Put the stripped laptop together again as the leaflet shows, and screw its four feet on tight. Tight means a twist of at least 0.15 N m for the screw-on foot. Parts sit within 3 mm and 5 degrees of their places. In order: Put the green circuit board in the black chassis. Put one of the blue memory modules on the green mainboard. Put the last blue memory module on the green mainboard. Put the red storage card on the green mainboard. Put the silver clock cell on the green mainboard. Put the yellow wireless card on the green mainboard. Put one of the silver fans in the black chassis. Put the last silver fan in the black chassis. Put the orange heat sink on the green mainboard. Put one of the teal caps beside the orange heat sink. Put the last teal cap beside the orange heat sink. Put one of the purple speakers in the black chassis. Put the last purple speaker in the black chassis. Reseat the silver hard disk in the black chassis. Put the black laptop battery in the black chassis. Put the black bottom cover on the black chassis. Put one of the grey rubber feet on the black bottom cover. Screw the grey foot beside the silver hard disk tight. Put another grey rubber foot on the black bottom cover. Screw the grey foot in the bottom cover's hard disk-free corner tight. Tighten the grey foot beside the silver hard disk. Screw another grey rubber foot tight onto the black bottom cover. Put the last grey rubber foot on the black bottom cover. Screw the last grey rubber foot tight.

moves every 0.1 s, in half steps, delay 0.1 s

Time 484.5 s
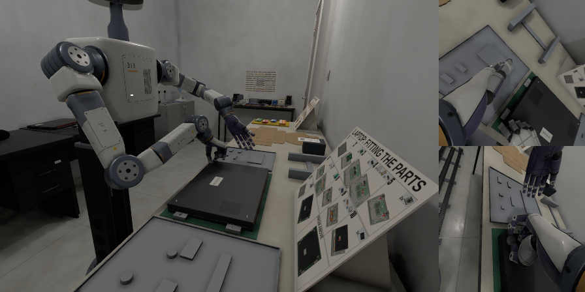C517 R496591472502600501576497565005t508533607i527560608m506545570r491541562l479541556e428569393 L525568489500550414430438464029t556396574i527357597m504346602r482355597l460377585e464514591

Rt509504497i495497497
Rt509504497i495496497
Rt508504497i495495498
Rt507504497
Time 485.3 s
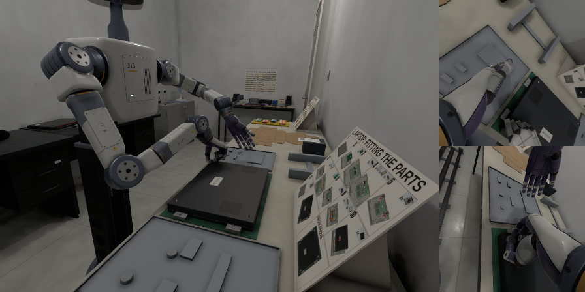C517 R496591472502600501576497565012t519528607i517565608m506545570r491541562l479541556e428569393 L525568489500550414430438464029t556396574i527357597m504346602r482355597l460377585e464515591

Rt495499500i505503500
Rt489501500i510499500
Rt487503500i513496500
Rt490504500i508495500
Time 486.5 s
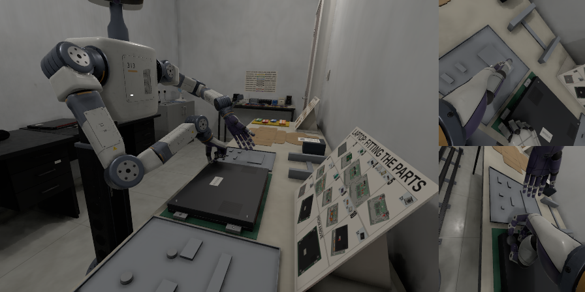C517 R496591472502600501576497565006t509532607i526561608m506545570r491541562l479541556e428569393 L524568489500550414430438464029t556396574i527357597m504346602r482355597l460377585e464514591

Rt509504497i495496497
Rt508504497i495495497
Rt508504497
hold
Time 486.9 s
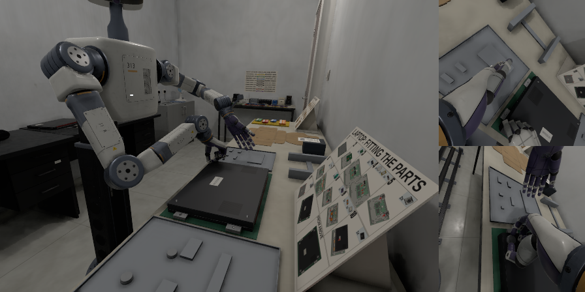C517 R496591472502600501576497565009t517531608i519564609m506545570r491541562l479541556e428569393 L525568489500550414430438464029t556396574i527357597m504346602r482355597l460377585e464515591

Rt503499499i499500499
Rt502497499i499504500
Rt501497499
Rt497498500i503503500
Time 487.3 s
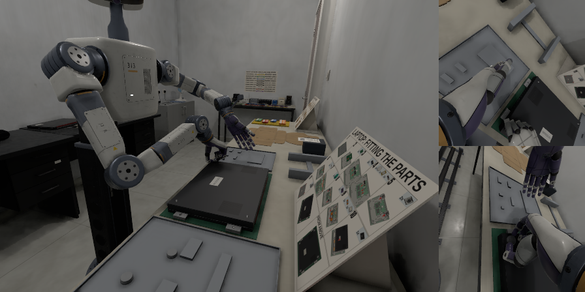C517 R496591472502600501576497565013t520528606i517566608m506545570r491541562l479541556e429569394 L525568489500550414430438464029t556396574i527357597m504346602r482355597l460377585e464515591

Rt491500500i508500500
Rt487502500i512497500
Rt488503500i510496500
Rt494504500i505495499
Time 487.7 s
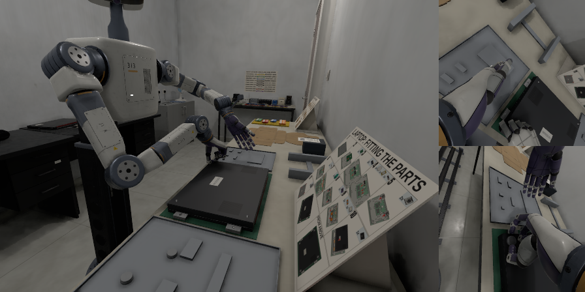C517 R496591472502600501576497565011t507529606i529565608m506545570r491541562l479541556e428569394 L525568489500550414430438464029t556396574i527357597m504346602r482355597l460377585e464515591

Rt501506499i499493498
Rt505508499i496492498
Rt506507499i496493498
Ri497496499
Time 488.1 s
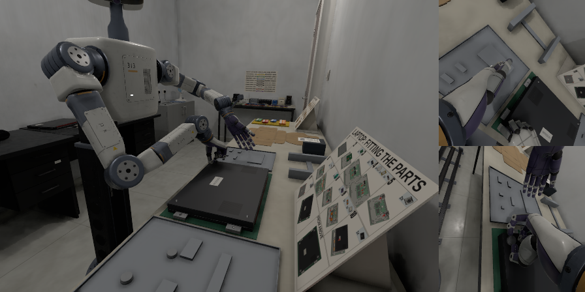C517 R496591472502600501576497565004t507533607i529558607m506545570r491541562l479541556e428569393 L525568489500550414430438464029t556396574i527357597m504346602r482355597l460377585e464514591

Rt506505498i496497498
Rt506504497i495497498
Rt508504497i495497498
Rt508504497i494497498
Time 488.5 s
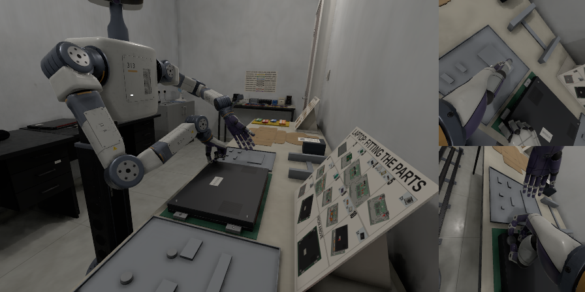C517 R496591472502600501576497565006t510532608i525561608m506545570r491541562l479541556e428569393 L524568489500550414430438464029t556396574i527357597m504346602r482355597l460377585e464514591

Rt508504496i494496497
Rt507505496i495494497
Rt506505496
Rt502499499i498500499
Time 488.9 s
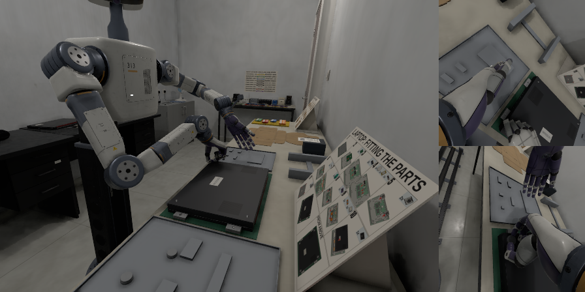C517 R496591472502600501576497565009t518530607i518563608m506545570r491541562l479541556e428569393 L525568489500550414430438464029t556396574i527357597m504346602r482355597l460377585e464515591

Rt501498499i499503499
Rt501497500i499505500
Rt499497499i501504500
Rt494499500i506501500
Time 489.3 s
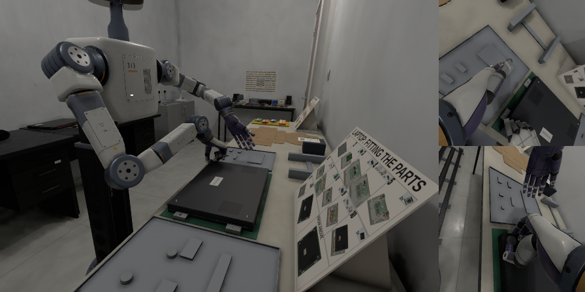C517 R496591472502600501576497565014t519527607i517567608m506545570r491541562l479541556e428569394 L525568489500550414430438464029t556396574i527357597m504346602r482355597l460377585e464515591

Rt488501500i511498500
Rt487503500i512496500
Rt491504500i507495500
Rt498506499i501494499
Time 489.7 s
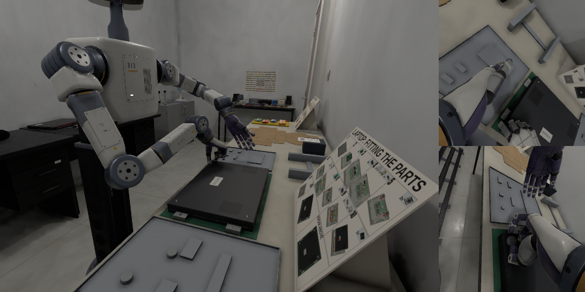C517 R496591472502600501576497565010t505530606i531564608m506545570r491541562l479541556e428569394 L525568489500550414430438464029t556396574i527357597m504346602r482355597l460377585e464514591

Rt503508499i496492498
Rt505508499i495492498
Rt506505499i497495499
Rt506504498i497497498
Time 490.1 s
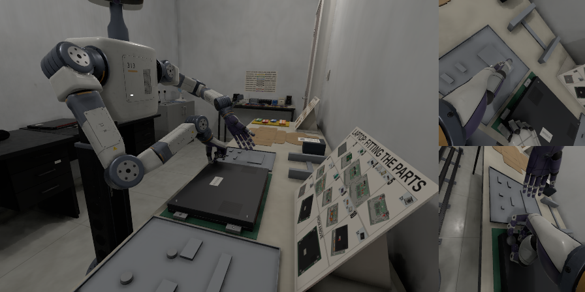C517 R496591472502600501576497565004t506533607i528558608m506545570r491541562l479541556e428569393 L524568489500550414430438464029t556396574i527357597m504346602r482355597l460377585e464514591

Rt507504498i496497498
Rt508504498i495498498
Rt509503497i495497497
Rt509504497i495496497
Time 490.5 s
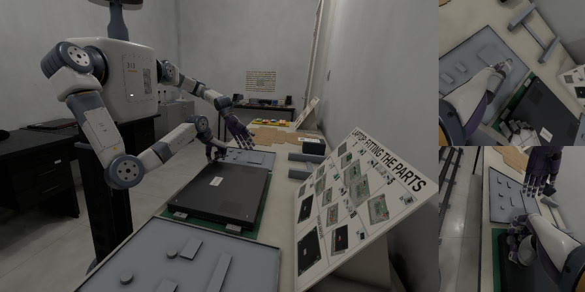C517 R496591472502600501576497565007t511532608i524562609m506545570r491541562l479541556e428569393 L524568489500550414430438464029t556396574i527357597m504346602r482355597l460377585e464514591

Rt508504497i495495497
Rt507504497
hold
Rt503498499i498501500
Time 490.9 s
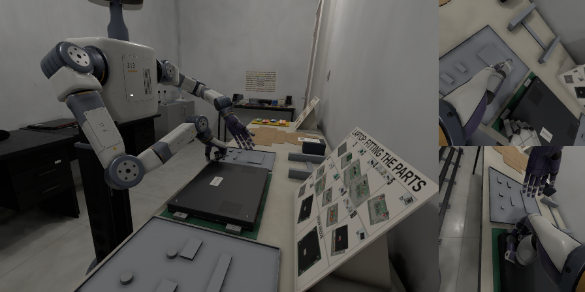C517 R496591472502600501576497565009t517530607i518563608m506545570r491541562l479541556e429569393 L525568489500550414430438464029t556396574i527357597m504346602r482355597l460377585e464515591

Rt503497499i499504500
Rt501497499i499505500
Rt496498500i504503500
Rt490500500i509500500
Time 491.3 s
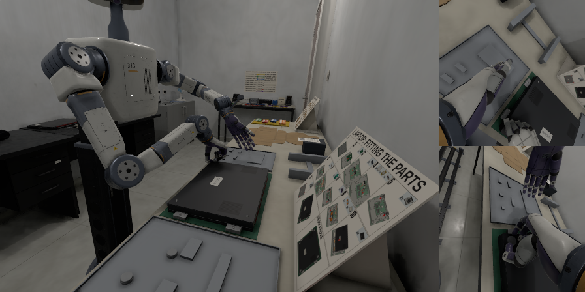C517 R496591473502600501576497565014t518527606i518567608m506545570r491541562l479541556e429569394 L525568489500550414430438464029t556396574i527357597m504346602r482355597l460377585e464515591

Rt486502500i512496500
Rt489504500i509495500
Rt495505500i503494499
R500502500t502507499i498493498
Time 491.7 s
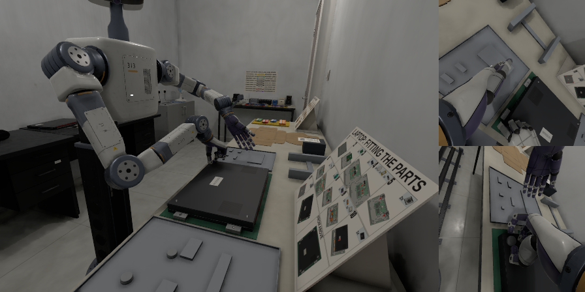C517 R496591472502600501576497565008t504531607i530562608m506545570r491541562l479541556e428569394 L525568489500550414430438464029t556396574i527357597m504346602r482355597l460377585e464514591

Rt506508499i496492498
Rt506506499
Rt506505499i497497499
Rt506504498i496497498
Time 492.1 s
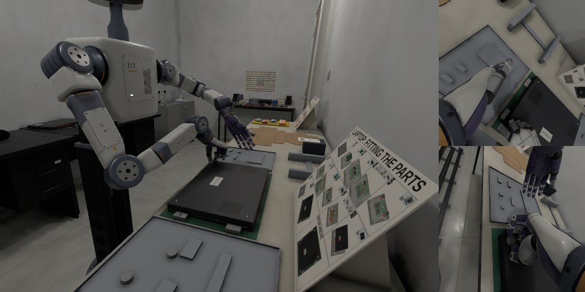C517 R496591472502600501576497565004t507533607i528558608m506545570r491541562l479541556e428569393 L525568489500550414430438464029t556396574i527357597m504346602r482355597l460377585e464514591

Rt507504498i495497498
Rt509503497i495497497
Rt509503497i494497497
Rt509504497i495496497
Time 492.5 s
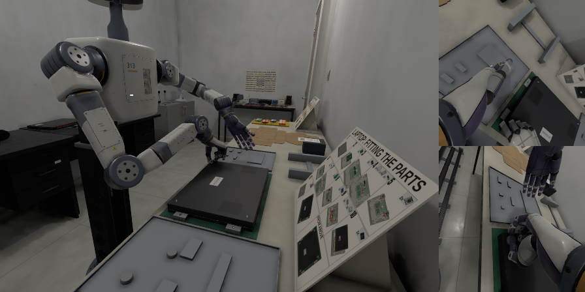C517 R496591472502600501576497565007t512532608i523562609m506545570r491541562l479541556e428569393 L524568489500550414430438464029t556396574i527357597m504346602r482355597l460377585e464515591

Rt508504497i496495497
hold
Rt504498499i498500500
Rt504497499i499503500
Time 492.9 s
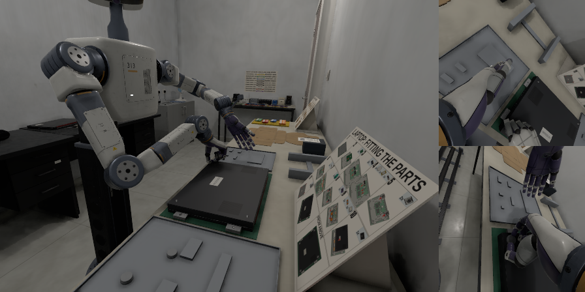C517 R496591472502600501576497565009t517530607i518563608m506545570r491541562l479541556e428569393 L525568489500550414430438464029t556396574i527357597m504346602r482355597l460377585e464515591

Rt503497499i499505500
Rt499498500i502504500
Rt492499500i507501500
Rt487501500i511497500
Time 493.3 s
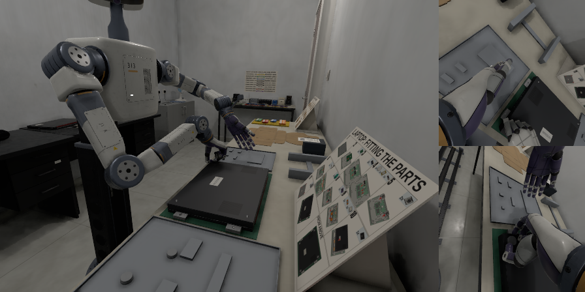C517 R496591472502600501576497565014t517527607i521568608m506545570r491541562l479541556e428569394 L525568489500550414430438464029t556396574i527357597m504346602r482355597l460377585e464515591

Rt487503500i511495500
Rt493504500i506495500
Rt499506500i500494499
Rt504508499i496492498
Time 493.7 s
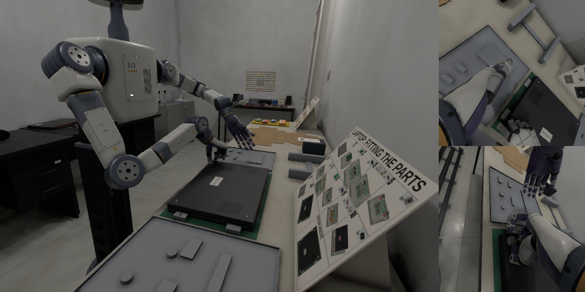C517 R496591472502600501576497565007t505531607i530561608m506545570r491541562l479541556e428569394 L525568489500550414430438464029t556396574i527357597m504346602r482355597l460377585e464514591

Rt505508498i495492497
Rt506506498i497496498
Rt506505498i496497498
Rt507504498
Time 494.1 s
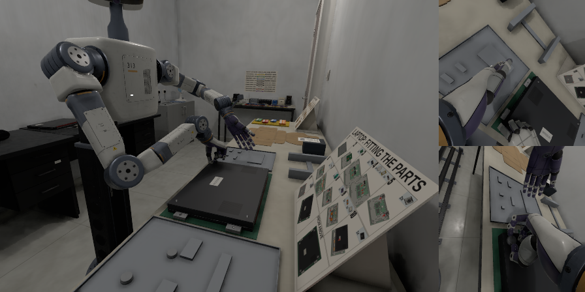C517 R496591472502600501576497565004t507533607i528559608m506545570r491541562l479541556e428569393 L525568489500550414430438464029t556396574i527357597m504346602r482355597l460377585e464514591

Rt508504498i495498498
Rt509503497i494497497
Rt510504497
Rt509504496i495495497
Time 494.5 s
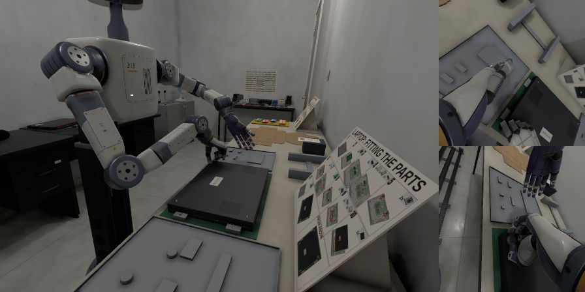C517 R496591472502600501576497565007t512532608i522563609m506545570r491541562l479541556e428569393 L524568489500550414430438464029t556396574i527357597m504346602r482355597l460377585e464514591

Rt508504496
hold
Rt504498499i499502499
Rt503496500i499504500
